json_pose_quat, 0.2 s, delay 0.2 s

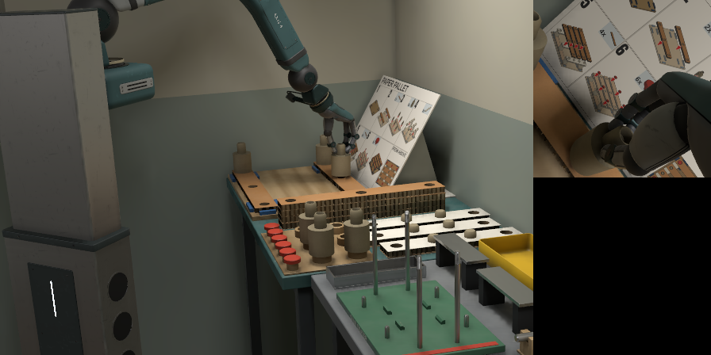R 604 -333 95, 0 0 -100, 84 -54 0, 17, tips 15 30 124, 22 61 126, 4 63 125. Base. Camera -1253 -1202 563, 83 49 -25, 50 -87 -6
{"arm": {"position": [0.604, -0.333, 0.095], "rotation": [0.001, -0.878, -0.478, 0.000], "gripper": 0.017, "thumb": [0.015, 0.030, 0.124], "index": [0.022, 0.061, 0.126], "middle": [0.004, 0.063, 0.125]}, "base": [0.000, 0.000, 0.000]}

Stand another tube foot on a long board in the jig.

{"arm": {"position": [0.604, -0.333, 0.089], "rotation": [0.000, -0.878, -0.479, -0.002], "gripper": 0.002, "thumb": [0.017, 0.049, 0.118], "index": [0.021, 0.048, 0.121], "middle": [0.004, 0.057, 0.123]}, "base": [0.000, 0.000, -0.001]}
